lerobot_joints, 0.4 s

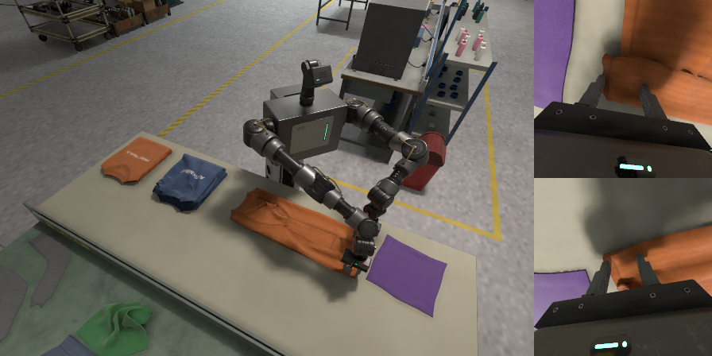R joints 82 -20 -143 22 -57 41 19, 647 -28 837, 0 0 -100, -76 -65 0, 46. L joints 93 12 -125 93 -52 0 -60, 524 117 837, 4 -6 -100, -77 -64 0, 61. Torso joints 763. Base. Camera 1028 -609 2016, -64 28 -72, 38 92 2
{"right_j1.pos": 82.2, "right_j2.pos": -20.2, "right_j3.pos": -143.3, "right_j4.pos": 22.3, "right_j5.pos": -57.3, "right_j6.pos": 41.3, "right_j7.pos": 18.5, "right_grip.pos": 42, "left_j1.pos": 93.4, "left_j2.pos": 12.2, "left_j3.pos": -125.2, "left_j4.pos": 92.7, "left_j5.pos": -51.8, "left_j6.pos": -0.1, "left_j7.pos": -59.9, "left_grip.pos": 55, "t1.pos": 762.8, "forward.pos": 0.0, "left.pos": 0.0, "turn_left.pos": 0.0}

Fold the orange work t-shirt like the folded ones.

{"right_j1.pos": 81.7, "right_j2.pos": -20.4, "right_j3.pos": -144.5, "right_j4.pos": 21.8, "right_j5.pos": -56.4, "right_j6.pos": 42.0, "right_j7.pos": 19.1, "right_grip.pos": 35, "left_j1.pos": 93.0, "left_j2.pos": 12.1, "left_j3.pos": -125.3, "left_j4.pos": 92.4, "left_j5.pos": -51.6, "left_j6.pos": -0.2, "left_j7.pos": -60.2, "left_grip.pos": 45, "t1.pos": 762.3, "forward.pos": 0.0, "left.pos": 0.0, "turn_left.pos": 0.0}
